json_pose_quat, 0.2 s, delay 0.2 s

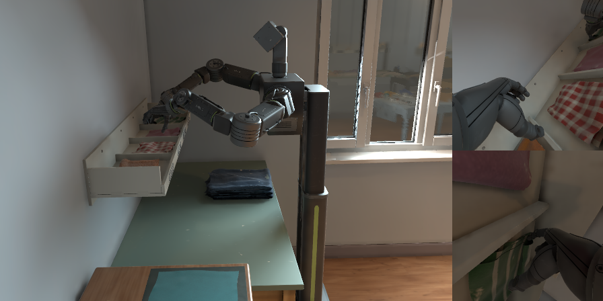R 637 -327 378, -12 -82 -56, 97 2 -24, 52, tips 14 -2 105, 24 92 102, 5 33 54, -8 31 49, -19 32 46. L 563 206 477, 38 -18 -91, -82 39 -42, 60, tips 12 -3 104, 18 -76 105, 3 -76 105, -11 -76 102, -22 -74 92. Base. Camera 251 1741 867, 2 -95 -31, -100 -2 -2
{"right": {"position": [0.637, -0.327, 0.378], "rotation": [0.249, 0.578, 0.669, -0.395], "gripper": 0.052, "thumb": [0.014, -0.002, 0.105], "index": [0.024, 0.092, 0.102], "middle": [0.005, 0.033, 0.054], "ring": [-0.008, 0.031, 0.049], "little": [-0.019, 0.032, 0.046]}, "left": {"position": [0.563, 0.206, 0.477], "rotation": [0.115, -0.522, 0.825, -0.182], "gripper": 0.060, "thumb": [0.012, -0.003, 0.104], "index": [0.018, -0.076, 0.105], "middle": [0.003, -0.076, 0.105], "ring": [-0.011, -0.076, 0.102], "little": [-0.022, -0.074, 0.092]}, "base": [0.000, 0.000, 0.000]}

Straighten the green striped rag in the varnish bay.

{"right": {"position": [0.637, -0.340, 0.378], "gripper": 0.051, "little": [-0.018, 0.031, 0.046]}, "left": {"little": [-0.024, -0.077, 0.091]}}
